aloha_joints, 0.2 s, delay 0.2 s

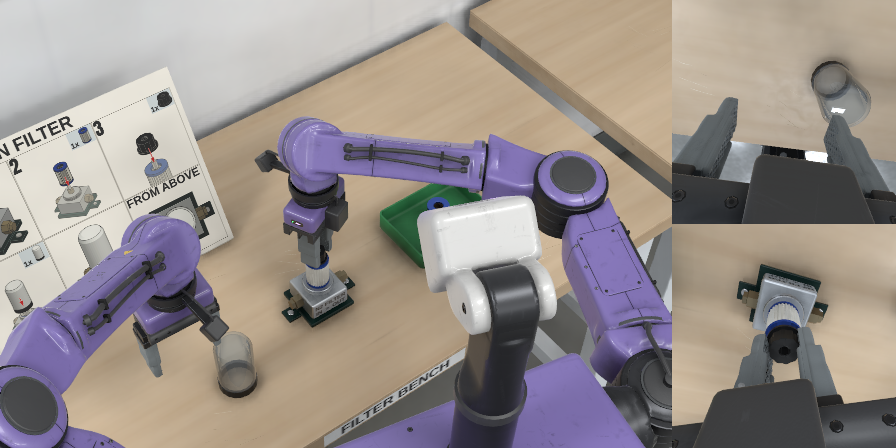R joints 99 16 87 75 -45 -112 -123, 552 -28 121, 0 0 -100, -62 79 0, 25. L joints 149 39 34 114 -30 -80 78, 450 207 143, 0 0 -100, 18 -98 0, 78. Torso joints 656. Base. Camera -369 321 1300, 61 -25 -75, -40 -92 -2
[2.609, 0.683, 0.598, 1.993, -0.516, -1.398, 1.363, 0.83, 1.730, 0.284, 1.515, 1.306, -0.783, -1.947, -2.150, 0.27, 0.656, 0.000, 0.000, 0.000]

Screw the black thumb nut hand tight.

[2.611, 0.683, 0.599, 1.990, -0.511, -1.404, 1.362, 0.83, 1.878, 0.260, 1.307, 1.306, -0.683, -1.779, -1.276, 0.00, 0.654, 0.000, 0.000, 0.000]
